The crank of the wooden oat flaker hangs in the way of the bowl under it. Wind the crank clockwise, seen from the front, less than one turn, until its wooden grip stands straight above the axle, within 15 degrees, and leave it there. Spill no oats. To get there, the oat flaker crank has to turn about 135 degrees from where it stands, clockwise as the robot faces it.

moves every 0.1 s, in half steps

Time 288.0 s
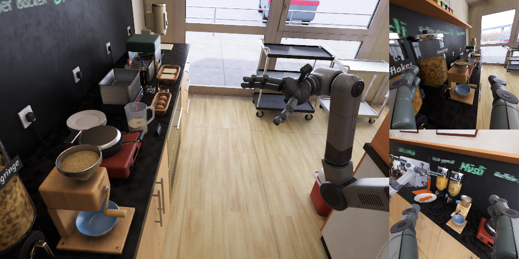C534 R548569396410507458458469585126t500425646i512574647m488574647e631651390 L443585287467507594594515532126t500575645i512426647m488426647e515655211

R504498500 L504496500
R497506498499502497500t500506500i500494500m500494500
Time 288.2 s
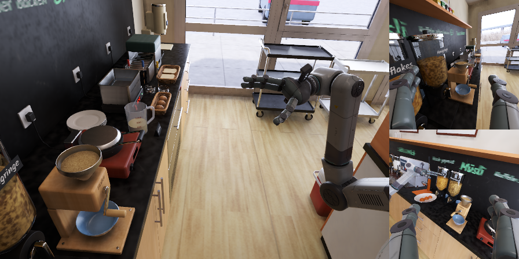C534 R548570396410507458458469585126t500425646i512573647m488573647e631651390 L443585287467507594594515532126t500575645i512426647m488426647e515655211

R483516493500504496500t500512500i500489500m500489500
R468530487499506493500t500511500i500489500m500489500 L503498499
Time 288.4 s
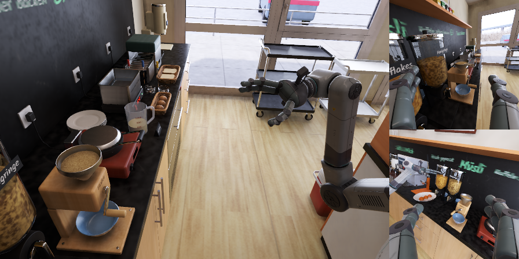C534 R546571395409509459458470586118t500432646i512567647m488567647e631652389 L443585287467507594594515532126t500575645i512426647m488426647e515655211

R455542482497510489500t500509499i500490499m500490499
R444554478496514486500t500507500i500489500m500489500
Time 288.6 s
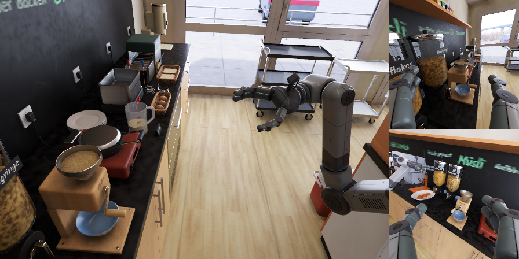C534 R539578393408513463461474588102t500439646i512559647m488559647e632653387 L443585287467507594594515532126t500575645i512426647m488426647e515655211

R434562475494514485500t500506500i500489500m500489500
R431564476495514484500t500506500i500488500m500488500e487516474
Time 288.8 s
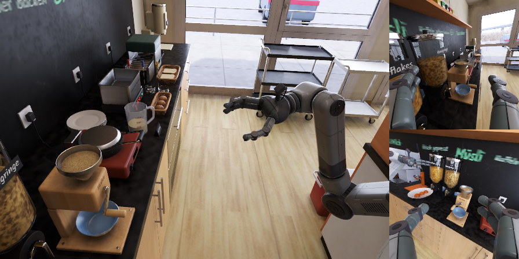C534 R531585390407518467464478591091t500443646i512552647m488552647e632655385 L443585287467507594594515532126t500575645i512426647m488426647e515655211

R429566475496516482500t500506500i500489500m500489500
R429566475496516482500t500507500i500489500m500489500
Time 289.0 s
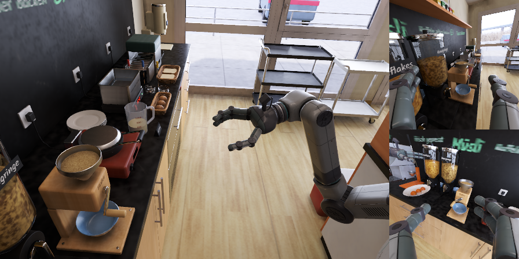C534 R525591388407523471467480592083t500446646i512546647m488546647e630657382 L443585287467507594594515532126t500575645i512426647m488426647e515655211

R429566475495516484500t500508500i500488500m500488500
R431566476497516485500t500509500i500488500m500488500
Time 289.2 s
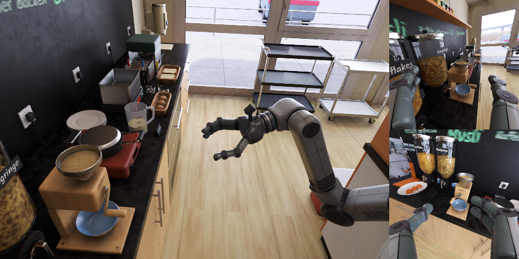C534 R515601385407530477472485595068t500452646i512538647m488538647e628658380 L443585287467507594594515532126t500575645i512426647m488426647e515655211

R429566475496516482500t500509500i500488500m500488500
R431562476495516484500t500509500i500495500m500495500
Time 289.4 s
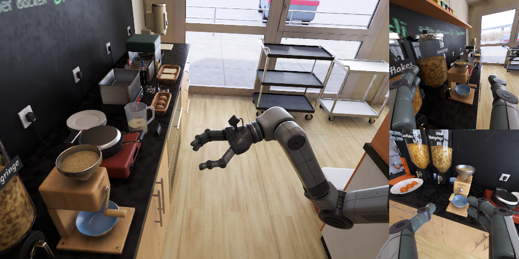C534 R507608383408536482477488597056t500457646i512531647m488531647e624658377 L443585287467507594594515532126t500575645i512426647m488426647e515655211

R431562476497516485500t500510500i500494500m500494500
R433564476497514485500t500512500
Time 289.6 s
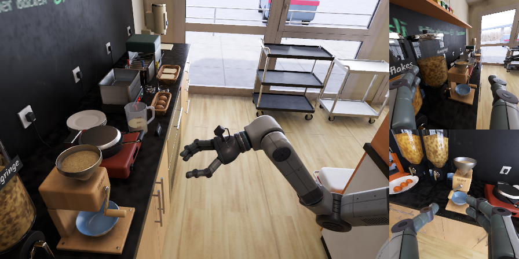C534 R499616380410541487482491598048t500464646i512529647m488529647e620659375 L443585287467507594594515532126t500575645i512426647m488426647e515655211

R429566475495514484500t500501500i500498500m500498500
R431564476495516484500t500507498i500493498m500493498
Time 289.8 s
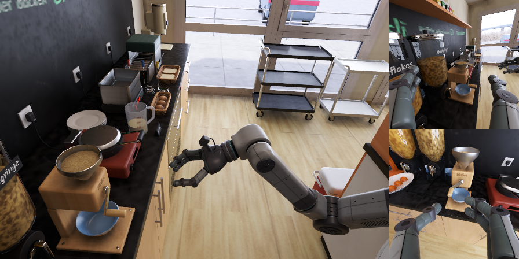C534 R491624377412547491486494599043t500466646i512527647m488527647e616658371 L443585287467507594594515532126t500575645i512426647m488426647e515655211

R429566475496516482500t500504500i500499500m500499500
R431564476498516483500t500505499i500497499m500497499
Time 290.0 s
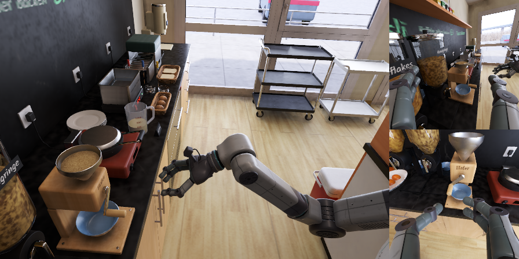C534 R482631375415552495492496600037t500470645i512525646m488525646e610658368 L443585287467507594594515532126t500575645i512426647m488426647e515655211

R430564477497516485500t500510498i500494499m500494499
R433562476495514484500t500501500i500501500m500501500
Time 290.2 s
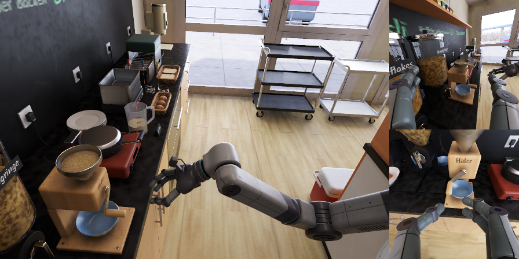C534 R474639372418558499497498600029t500475644i512522646m488522646e605656364 L443585287467507594594515532126t500575645i512426647m488426647e515655211

R441554479496512486500t500499501i500504501m500504501
R452542483497510489500i500505501m500505501
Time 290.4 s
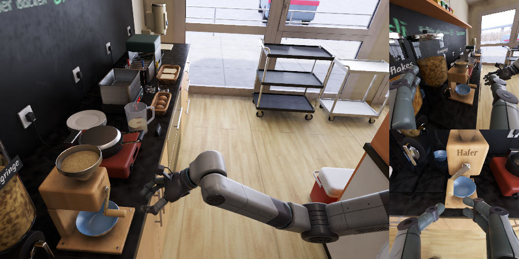C534 R468645370421562502501499600034t500473645i512525646m488525646e599654361 L443585287467507594594515532126t500575645i512426647m488426647e515655211

R462536486499510490500
R472526489499508493500e473482492
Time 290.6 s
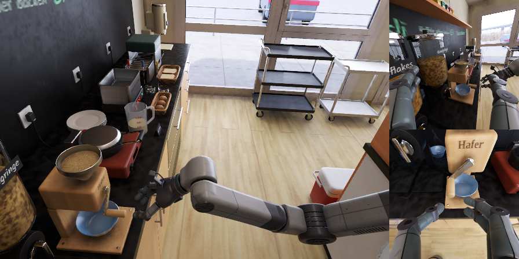C534 R464649369424565504505499600036t500472645i512526646m488526646e595652359 L443585287467507594594515532126t500575645i512426647m488426647e515655211

R482516492499504497500e484486505
R490510497499502497500e492490507
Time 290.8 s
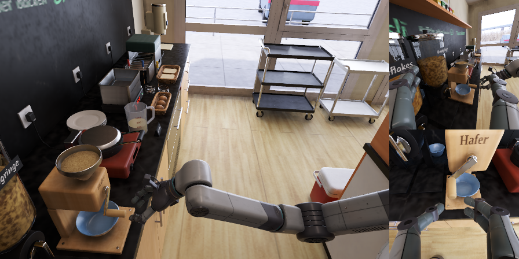C534 R462651368425565505506500600036t500472646i512526647m488526647e594651359 L443585287467507594594515532126t500575645i512426647m488426647e515655211

hold
hold
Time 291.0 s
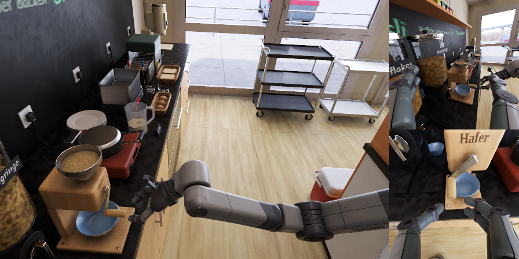C534 R461651368425566505506500600036t500472646i512526647m488526647e593650360 L443585287467507594594515532126t500575645i512426647m488426647e515655211

hold
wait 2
R504494500
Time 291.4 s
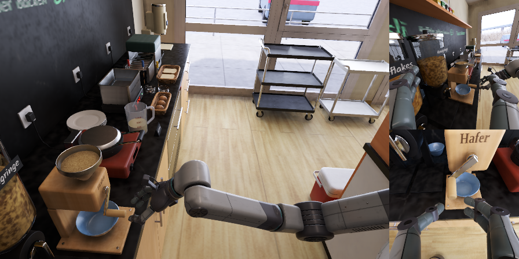C534 R461651368425566505506500600036t500472646i512526647m488526647e593650360 L443585287467507594594515532126t500575645i512426647m488426647e515655211

R506494501
hold
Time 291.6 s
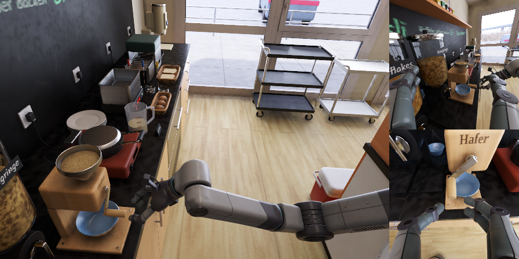C534 R462651369425566505506500600036t500472646i512526647m488526647e593650360 L443585287467507594594515532126t500575645i512426647m488426647e515655211

hold
hold
R492510498t500505500i500495500m500495500
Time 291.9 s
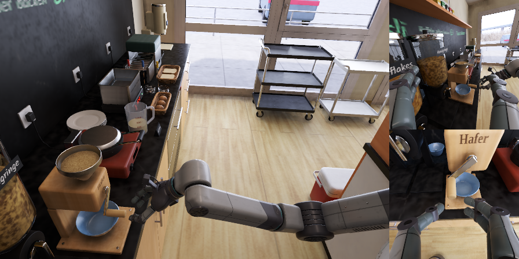C534 R462651369425566505506500600036t500472646i512526647m488526647e593650360 L443585287467507594594515532126t500575645i512426647m488426647e515655211

R480522498
R466532499499500502500t500505500i500495500m500495500e485480515
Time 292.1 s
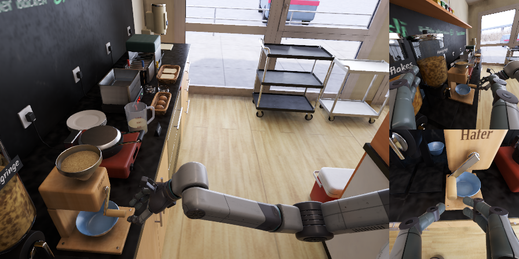C534 R460653368425566505506500600032t500475646i512524647m488524647e592649359 L443585287467507594594515532126t500575645i512426647m488426647e515655211

R459536500t500505500i500495500m500495500e479472518
R459532504t500505500i500495500m500495500e475472504
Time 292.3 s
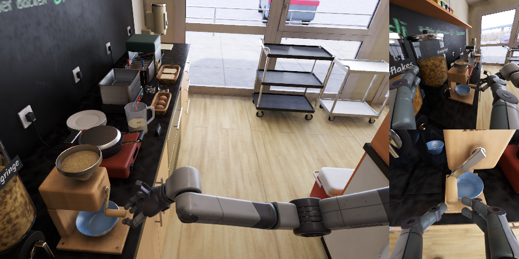C534 R454658369425566505506500600025t500479645i512521647m488521647e590646361 L443585287467507594594515532126t500575645i512426647m488426647e515655211

R463522500t500505500i500495500m500495500e473472503
R473512499t500505500i500495500m500495500e477474508
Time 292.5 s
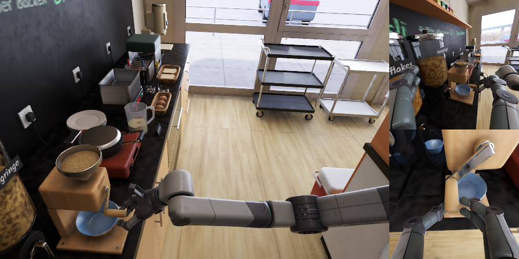C534 R450661369425566505506500600018t500482645i512518647m488518647e587643362 L443585287467507594594515532126t500575645i512426647m488426647e515655211

R483504502t500505500i500495500m500495500e484480507
Rt500505500i500495500m500495500e491486504
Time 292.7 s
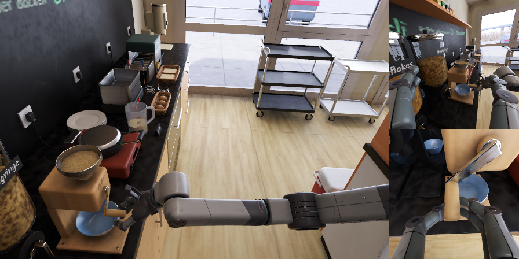C534 R447662369425566505506500600012t500485645i512515647m488515647e586641363 L443585287467507594594515532126t500575645i512426647m488426647e515655211

R500496500t500502500i500498500m500498500
Rt500505498i500496499m500496499
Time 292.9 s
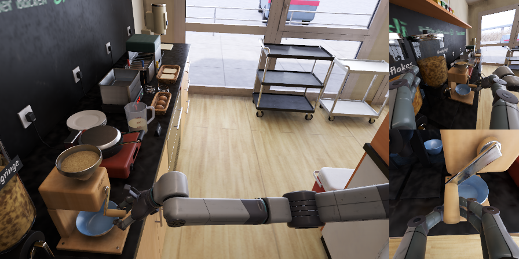C534 R447662369425566505506500600008t500487645i512512647m488512647e585641363 L443585287467507594594515532126t500575645i512426647m488426647e515655211

Rt500502500i500498500m500498500
Rt500504499i500497499m500497499
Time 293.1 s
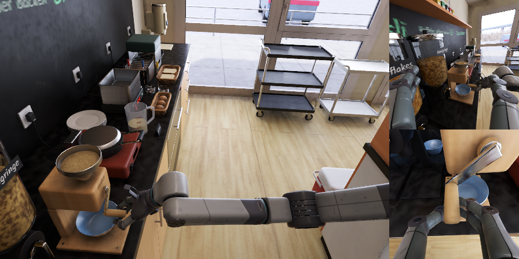C534 R447662369425566505506500600004t500490645i512511646m488511646e585641363 L443585287467507594594515532126t500575645i512426647m488426647e515655211

R503492495t500507497i500494498m500494498
R503484490t500501500i500499500m500499500
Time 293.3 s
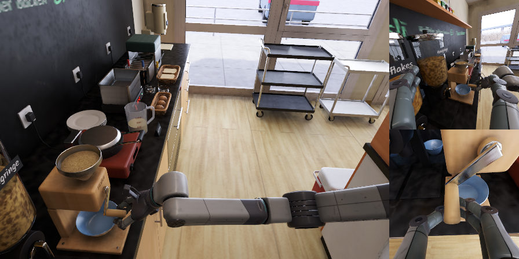C534 R447662369425566505506500600000t500492644i512509646m488509646e585641363 L443585287467507594594515532126t500575645i512426647m488426647e515655211

R503474486t500497502i500501501m500501501e493490508
R502464480i500502501e494482519
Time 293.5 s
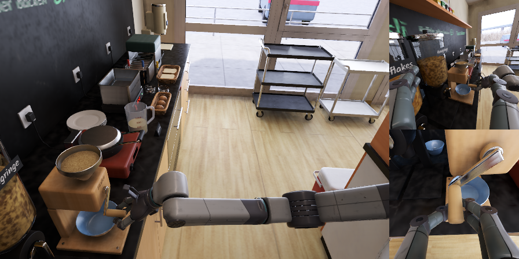C534 R447661367425566505507500600001t500492644i512511647m488508646e585640364 L443585287467507594594515532126t500575645i512426647m488426647e515655211

R501452482t500497501e490480513
R503446486e488482505
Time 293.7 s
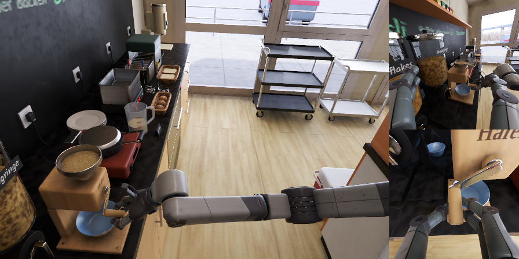C534 R447656366425566505507500600006t500489646i512516649m488509646e585638366 L443585288467507594594515532126t500575645i512426647m488426647e515655211

R504446489i500493497e487484502
R503446495i500491497e486482504
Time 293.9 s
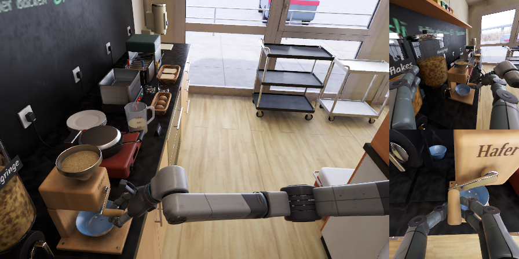C534 R447651364425566505506500600009t500486647i512516649m488509646e584637366 L443585287467507594594515532126t500575645i512426647m488426647e515655211

R504444505i500490496e487480507
R506448515t500506498i500489496e491480509
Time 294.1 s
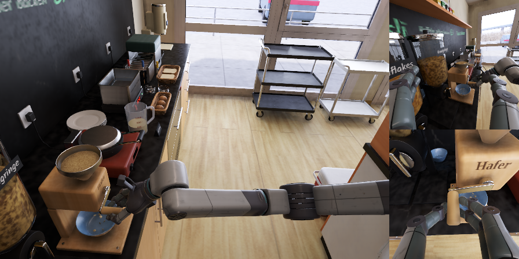C534 R447646364425566504506500600013t500482648i512515648m488509646e583635367 L443585287467507594594515532126t500575645i512426647m488426647e515655211

R504452525t500509497i500489496e491478511
R506458535t500511496i500496498m500498499e492478514
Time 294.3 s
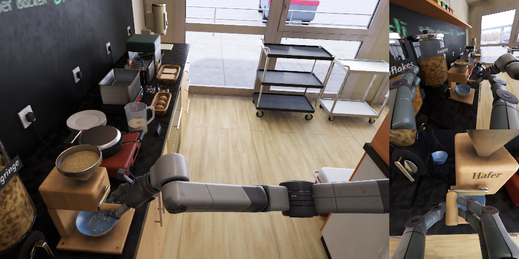C534 R447642364425566504506500600014t500479648i512512647m488510647e582633368 L443585287467507594594515532126t500575645i512426647m488426647e515655211

R507462545t500516494m500496498e495480518 L503496502
R506472556t500519493i500499500m500494498
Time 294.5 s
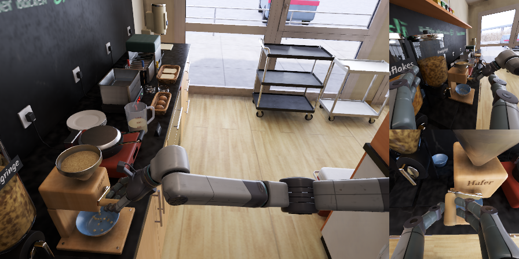C534 R447637366424565503505501600015t500476649i512509646m488509646e581631369 L443585287467507594594515532126t500575645i512426647m488426647e515655211

R507482566t500524492i500495498m500494498
R508492576t500529490i500492497m500492497
